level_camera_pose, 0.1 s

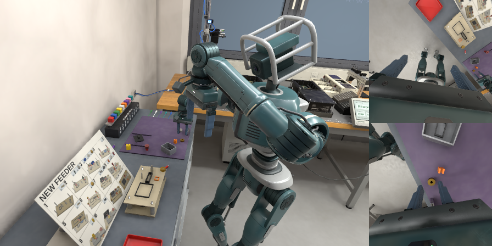R 26 742 1228, 0 100 -1, -97 0 23, 37. L 61 348 633, 0 100 0, -41 0 91, 110. Base. Camera 824, 3 48 88, 100 -5 0
R506685557500600499403500523037 L515587408500600500459500591110 B500500500

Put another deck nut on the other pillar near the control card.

R507689560500600500402500520037
